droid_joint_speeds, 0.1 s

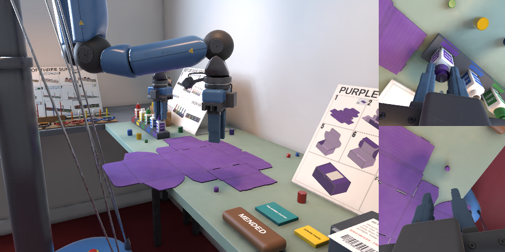R joints 37 -5 105 0 -100 13, 337 -411 147, 0 0 -100, -77 -64 0, 30. L joints -15 -3 93 0 -90 -136, 401 127 90, -1 0 -100, -48 88 0, 23. Torso joints 793. Base. Camera -81 -1070 366, 44 86 -24, 89 -46 -1

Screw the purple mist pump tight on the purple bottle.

[0.00, 0.00, 0.00, 0.00, 0.00, 0.00, 0.68, -0.04, 0.01, -0.01, -0.01, -0.01, -0.45, 1.00, 0.000, 0.000, 0.000, 0.00]
